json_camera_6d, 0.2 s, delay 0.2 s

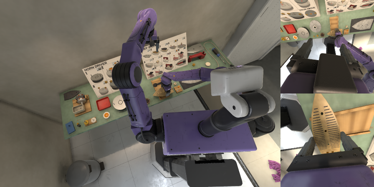R 212 -26 1159, 9 42 90, -35 -84 43, 85. L 51 -268 832, 9 42 90, 100 -7 -6, 94. Base. Camera 1108, -9 -42 -90
{"right": {"position": [0.212, -0.026, 1.159], "rotation": [-0.933, 0.354, -0.069, -0.348, -0.835, 0.425], "gripper": 0.085}, "left": {"position": [0.051, -0.268, 0.832], "rotation": [-0.037, -0.903, 0.429, 0.995, -0.071, -0.063], "gripper": 0.094}, "base": [0.000, 0.000, 0.000]}

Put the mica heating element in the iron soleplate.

{"right": {"position": [0.217, -0.031, 1.156], "rotation": [-0.933, 0.354, -0.069, -0.348, -0.834, 0.428], "gripper": 0.075}, "left": {"position": [0.050, -0.268, 0.832], "rotation": [-0.038, -0.903, 0.429, 0.995, -0.072, -0.063], "gripper": 0.094}, "base": [0.000, 0.000, 0.000]}
